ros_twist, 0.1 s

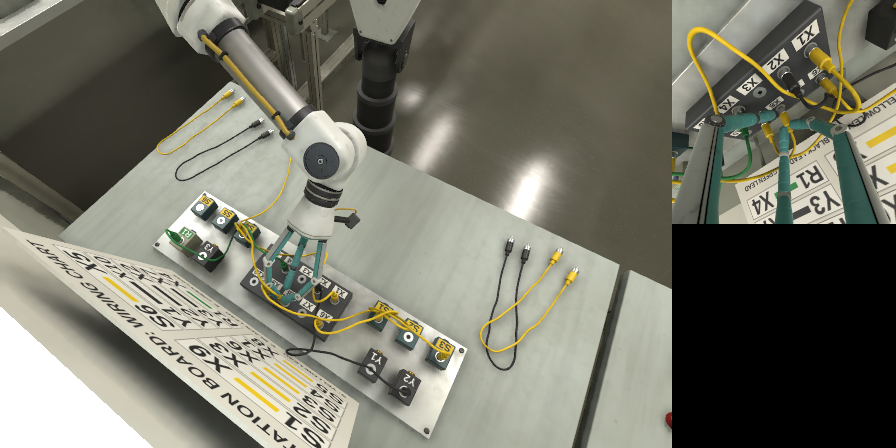R 668 87 74, 66 -7 -75, 73 30 62, 21, tips 0 -22 199, 3 15 200, -12 7 201. Base. Camera 772 259 688, -40 -22 -89, -45 89 -2

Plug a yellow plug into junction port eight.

twist: {linear: {x: 0.001, y: 0.003, z: -0.013}, angular: {x: 0.00, y: 0.00, z: 0.00}}
gripper: {position: 0.005}
thumb: {thumb_x: 0.000, thumb_y: 0.000, thumb_z: 0.000}
index: {index_x: 0.000, index_y: 0.000, index_z: 0.000}
middle: {middle_x: 0.000, middle_y: 0.000, middle_z: 0.000}
cmd_vel: {linear: {x: 0.000, y: 0.000}, angular: {z: 0.00}}
